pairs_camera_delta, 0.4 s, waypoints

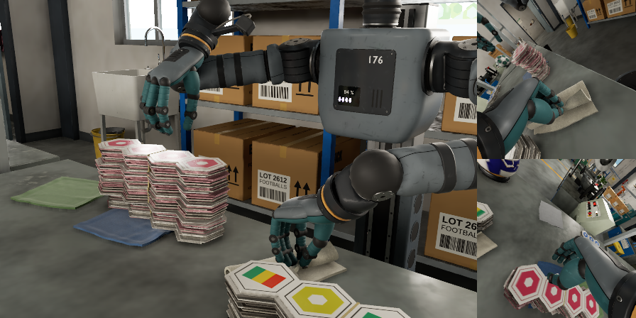R -109 -60 788, 0 96 27, -71 19 -68, 30, tips 15 25 124, 21 69 126, 4 69 125, -12 70 122, -27 72 109. L 99 154 706, -11 91 40, 58 38 -72, 0, tips 15 -38 124, 22 -52 126, 2 -50 125, -13 -47 122, -28 -49 109. Camera 369, 0 -96 -27

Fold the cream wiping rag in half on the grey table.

R: grip=+1 thumb thumb_x=+0 thumb_y=+0 thumb_z=+0 index index_x=+0 index_y=+0 index_z=+0 middle middle_x=+0 middle_y=+0 middle_z=+0 ring ring_x=+0 ring_y=+0 ring_z=+0 little little_x=+0 little_y=+0 little_z=+0 | L: position x=+1 y=-1 z=+0 rotation rx=-0.1 ry=+0.0 rz=+0.0 thumb thumb_x=+6 thumb_y=-39 thumb_z=-22 index index_x=-2 index_y=+23 index_z=-11 middle middle_x=+3 middle_y=+10 middle_z=-6 ring ring_x=+0 ring_y=-1 ring_z=+0 little little_x=+0 little_y=-1 little_z=+0
